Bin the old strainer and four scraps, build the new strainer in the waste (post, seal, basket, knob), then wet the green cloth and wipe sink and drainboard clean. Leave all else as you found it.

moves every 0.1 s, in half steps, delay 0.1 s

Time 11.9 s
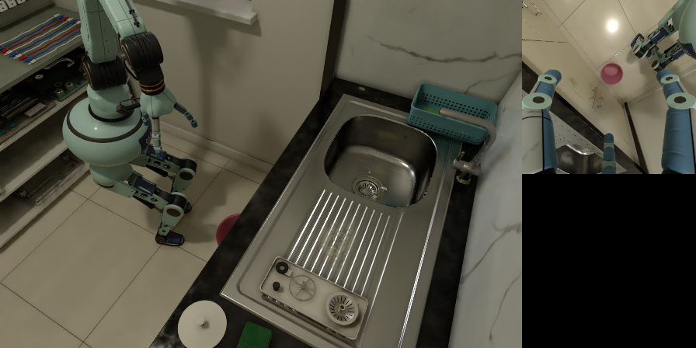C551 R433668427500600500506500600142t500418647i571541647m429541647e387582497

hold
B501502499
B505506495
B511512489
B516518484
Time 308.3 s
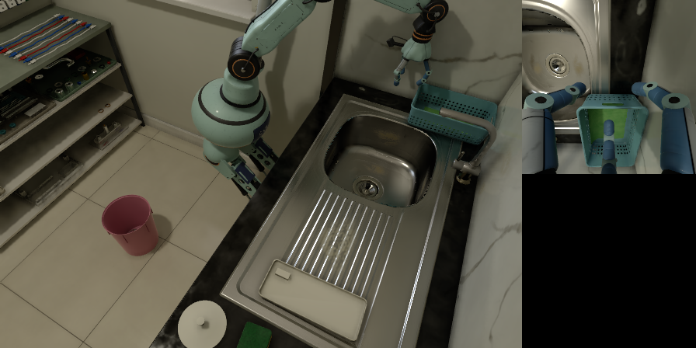C551 R630683514500600500584500554076t500454646i540523646m460523646e545601519

hold
hold
R520502490499500498500
R541502479500500496500
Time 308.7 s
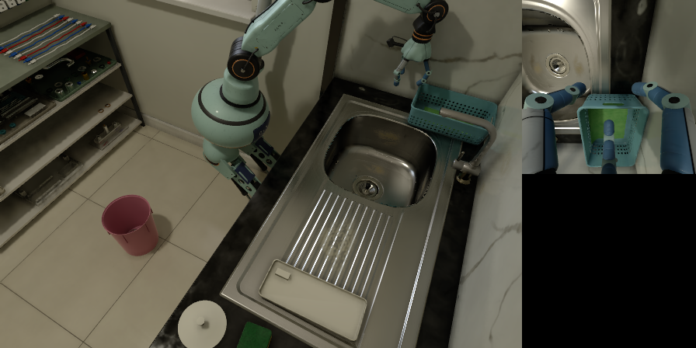C551 R630683514500600500584500554076t500454646i540523646m460523646e545601519

R564506470500500493500
R577510465498500489500
R582514461497500488500
R579518461498500489500
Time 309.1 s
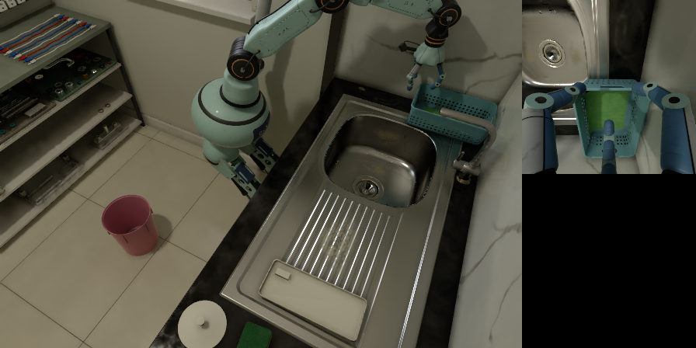C551 R643684508505600499584496554076t500454646i540523646m460523646e554610517

R566528466498500492500
R552542473
R533548485500500500500
R516550492501500502500
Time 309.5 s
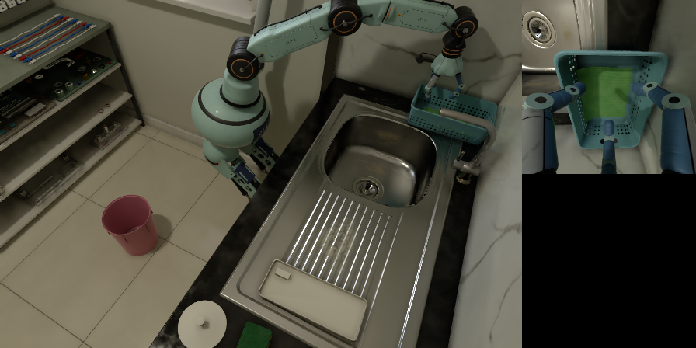C551 R657690500509600498584493554076t500454646i540523646m460523646e565627514

R510552496500500504500
R506550499500500504500
R506550499500500504500
R503546498500500504500
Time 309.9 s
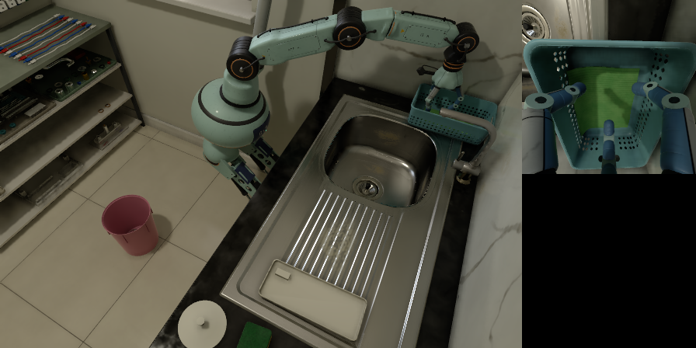C551 R660702499506600499584496554076t500454646i540523646m460523646e570637513

R502540499500500504500
R502528499
R502514499501500502500
hold
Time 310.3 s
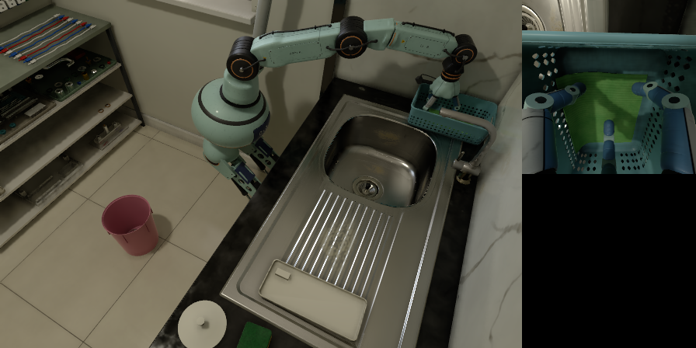C551 R660710499503600499584498554076t500454646i540523646m460523646e573644513

hold
hold
hold
R502502499
R502506499
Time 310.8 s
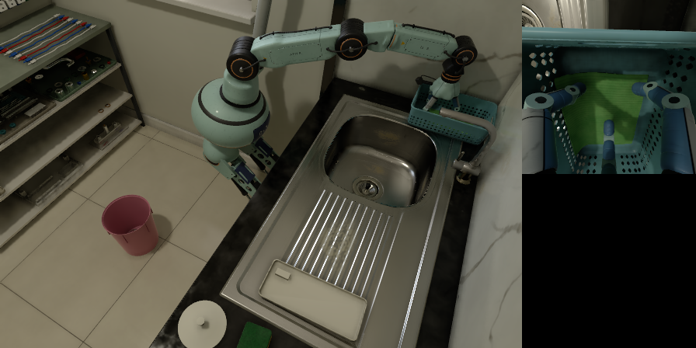C551 R660711499503600500584498554076t500454646i540523646m460523646e573645513

R502508499
R501510497
R501512497
R500512500
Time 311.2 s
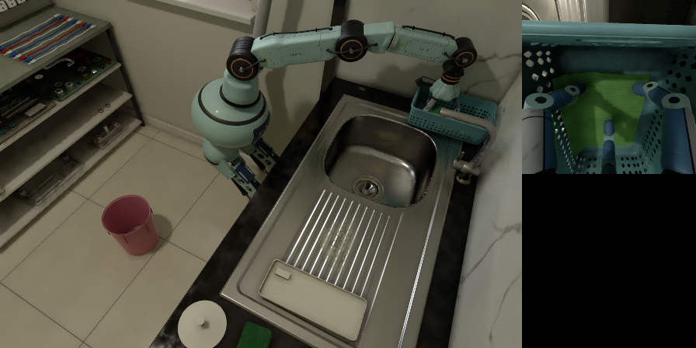C551 R661712499503600500584498554076t500454646i540523646m460523646e573647513

R500510500
R502510499
R502512499
R503512501
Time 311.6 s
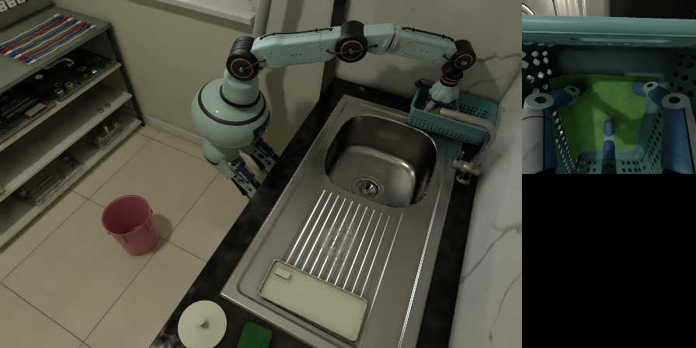C551 R661714499503600500584498554076t500454646i540523646m460523646e574647512

hold
hold
Rt500500501i500501501
hold
hold
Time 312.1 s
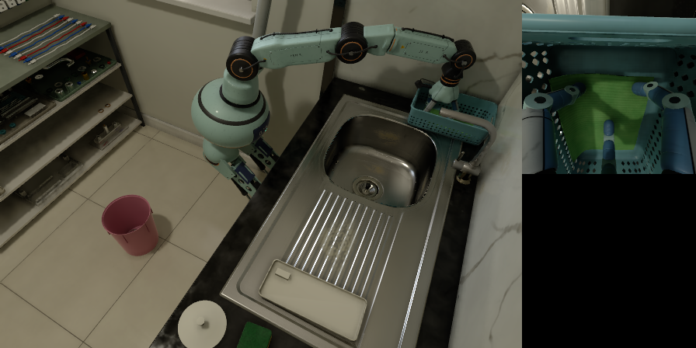C551 R661714499502600499584498554076t500454647i540523646m460523646e574648513

R502508499t500505500i496498500m504498500
R502504499
Rt500505500i496497500m504498500
Rt500505500i496497500m504498500
Rt500505500i496497500m504498500
Rt500505500i496498500m504497500
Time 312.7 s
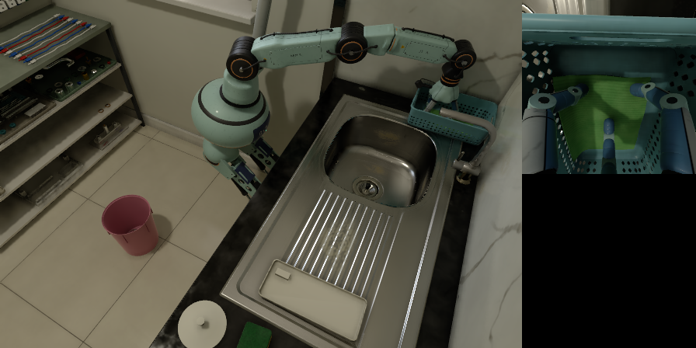C551 R661714498502600500584498554068t500459647i536521646m464521647e574648512

Rt500505500i496498500m504497500
Rt500505500i496498500m504497500
Rt500505500i496498500m505498500
Rt500505500i496498500m505498500
